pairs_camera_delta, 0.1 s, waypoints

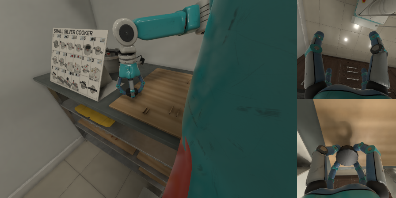R -73 -34 432, 0 79 61, 25 60 -76, 48, tips 0 -29 123, 31 0 123, 0 32 123, -30 0 123. L -344 255 -94, 0 79 61, 87 -31 40, 126, tips 0 73 123, 73 0 123, 0 -73 123, -73 0 123. Base. Head -60 38. Camera 292, 0 -79 -62

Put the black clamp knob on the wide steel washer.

R: position x=+2 y=-9 z=+0 rotation rx=+0.2 ry=+0.5 rz=+0.0 grip=-15 thumb thumb_x=+0 thumb_y=+14 thumb_z=-5 index index_x=-18 index_y=+0 index_z=-6 middle middle_x=+0 middle_y=-19 middle_z=-6 ring ring_x=+17 ring_y=+0 ring_z=-5 | L: position x=+0 y=+0 z=+0 rotation rx=+0.1 ry=-0.1 rz=+0.1 | base forward=+0 left=+0 turn_left=+0.1 | head pan=+0.2 tilt=+0.0
